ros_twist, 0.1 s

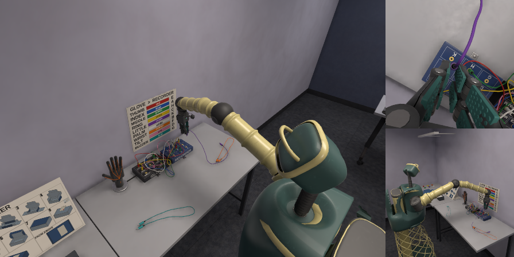R 976 -346 183, -11 -4 -99, -32 95 -1, 11. Base. Camera -9 565 1152, 58 -58 -58, -70 -72 3

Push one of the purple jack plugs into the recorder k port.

twist: {linear: {x: 0.020, y: 0.023, z: -0.172}, angular: {x: -0.26, y: 0.57, z: 0.20}}
gripper: {position: 0.000}
cmd_vel: {linear: {x: 0.000, y: 0.000}, angular: {z: 0.00}}
